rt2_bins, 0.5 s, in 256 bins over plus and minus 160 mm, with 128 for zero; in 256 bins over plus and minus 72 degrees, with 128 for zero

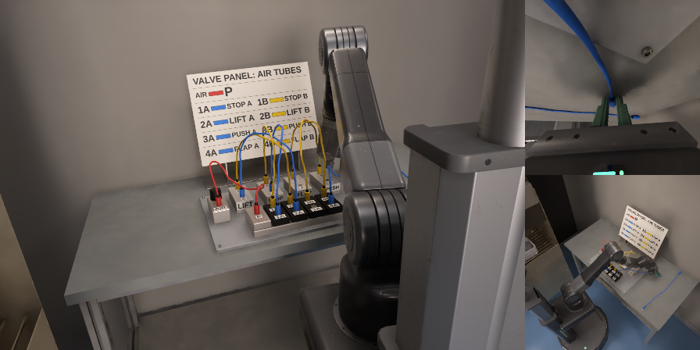R 758 -215 17, 42 -51 -75, 77 64 0, 13. Base. Camera -451 244 523, 92 -9 -38, -13 -99 -7

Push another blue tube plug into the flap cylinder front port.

0 127 123 139 130 129 129 254 128 128 128
